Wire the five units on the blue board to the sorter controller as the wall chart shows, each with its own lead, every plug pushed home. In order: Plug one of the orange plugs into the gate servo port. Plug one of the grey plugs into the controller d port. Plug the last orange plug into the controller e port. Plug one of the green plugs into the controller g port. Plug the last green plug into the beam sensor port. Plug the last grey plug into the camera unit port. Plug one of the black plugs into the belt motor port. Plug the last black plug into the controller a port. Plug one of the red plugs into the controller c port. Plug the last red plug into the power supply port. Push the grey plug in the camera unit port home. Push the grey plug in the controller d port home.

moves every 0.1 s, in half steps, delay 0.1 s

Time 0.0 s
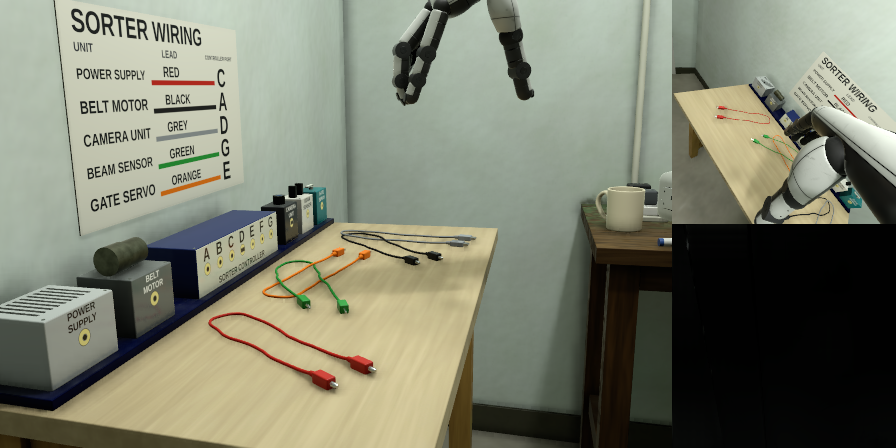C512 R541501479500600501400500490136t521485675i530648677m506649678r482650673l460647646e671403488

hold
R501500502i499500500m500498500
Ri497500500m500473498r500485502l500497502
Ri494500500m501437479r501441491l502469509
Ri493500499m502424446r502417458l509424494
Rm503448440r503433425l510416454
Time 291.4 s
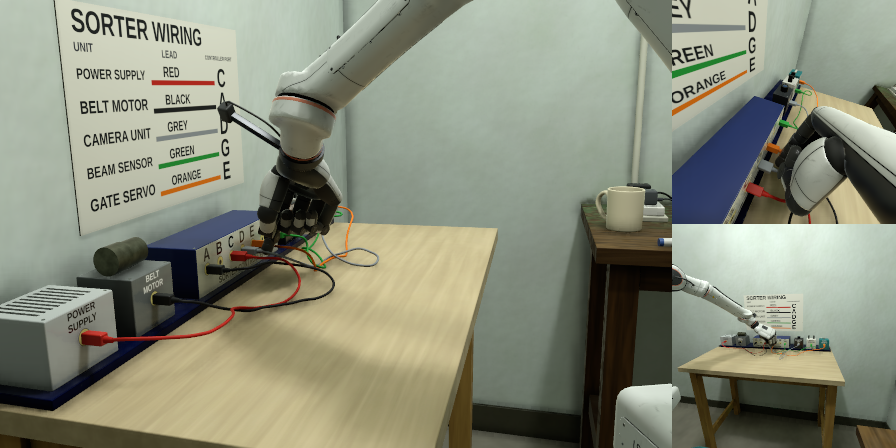C512 R467562510463592512531500595000t530562614i524570677m509562606r486557594l469555585e555458409

R499498496i500498500
R498498499i500500501
Ri500499500
R498498499i500499500
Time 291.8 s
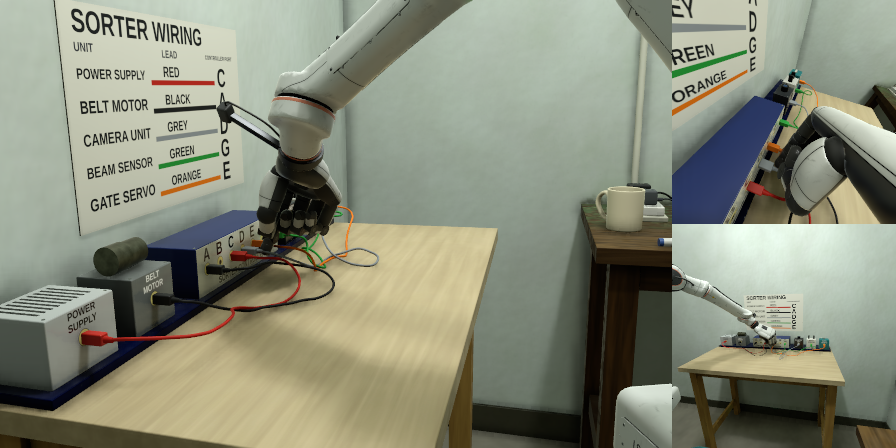C512 R467562509463592512531500595000t530562614i524568677m509562606r486557594l469555585e555458409

Ri500501500
R498496499i500501500
hold
R498498501i499503501
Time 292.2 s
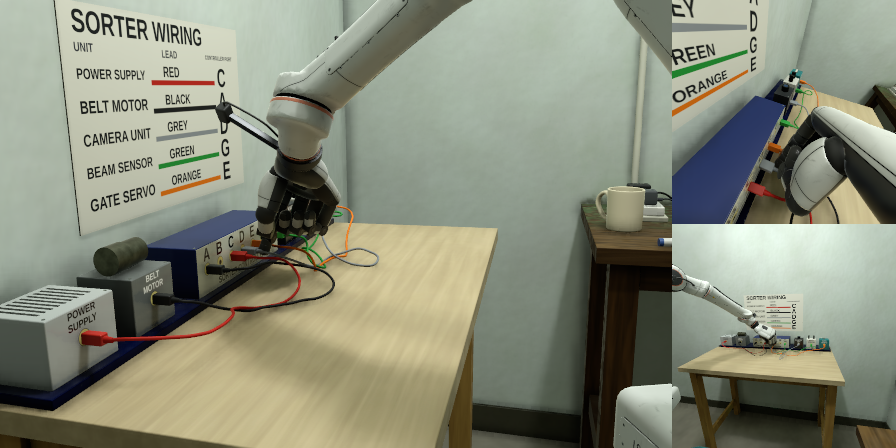C512 R467562509463592512531500595000t530562614i525566676m509562606r486557594l469555585e555458409

hold
R496496499
hold
R498498499
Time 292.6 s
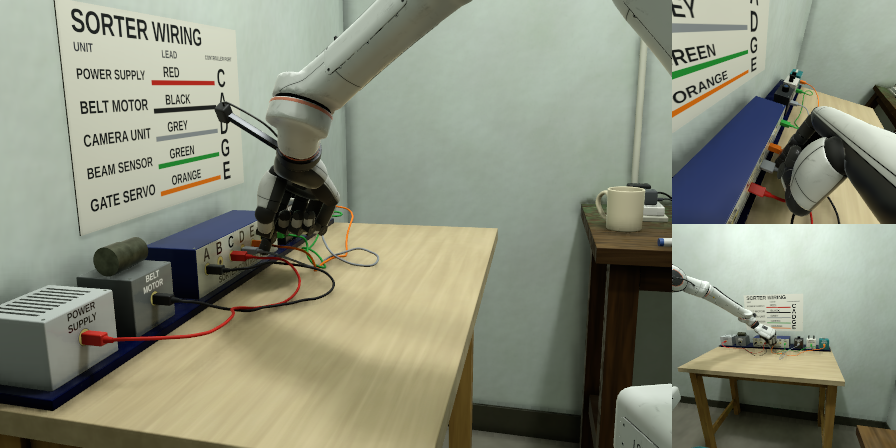C512 R466562510463592512531500595000t530562614i524569677m509562606r486557594l469555585e554458409

R498498499
R498498499
Ri500499500
R500498500
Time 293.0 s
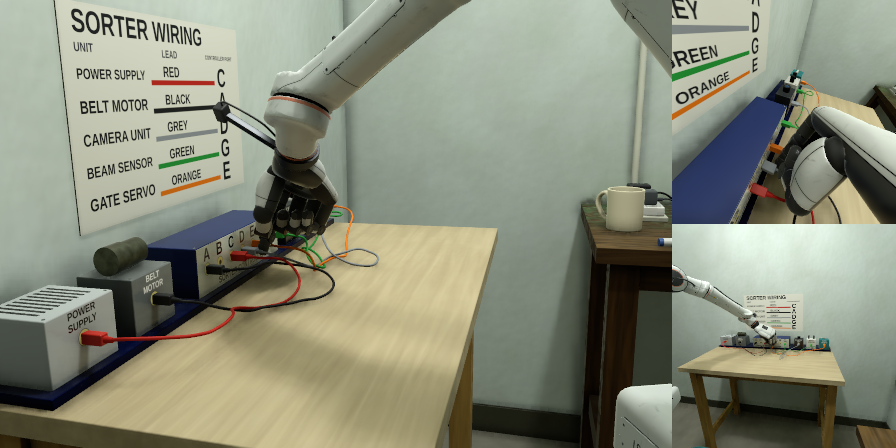C512 R465562510463592512531500595000t530562614i524569677m509562606r486557594l469555585e554459409

hold
R499498498i500498499
Ri500497499
Ri500499500
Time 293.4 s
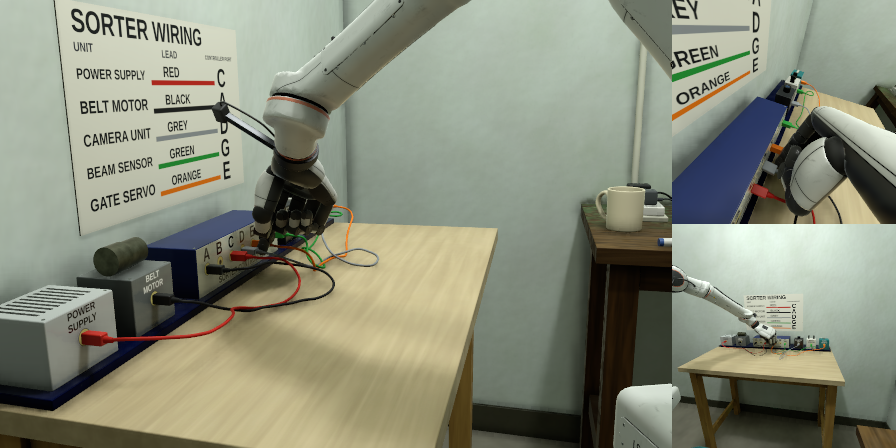C512 R465562510463592512531500595000t530562614i524569677m509562606r486557594l469555585e554459409

hold
Ri500497499
R504498499
R508496500
